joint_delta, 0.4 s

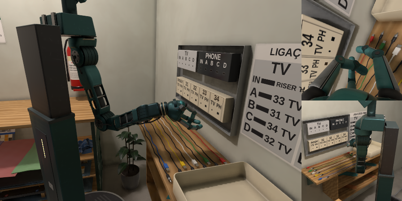R joints 82 13 105 68 -29 124, 270 -549 174, 54 -73 -42, -24 35 -91, 32, tips 0 29 107, 19 11 153, -19 11 153. Torso joints 651. Base. Camera -421 -826 493, 75 60 -30, 63 -78 1

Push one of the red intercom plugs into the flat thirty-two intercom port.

R412490381450772460500t500500499i500500500m500500500 B500500500
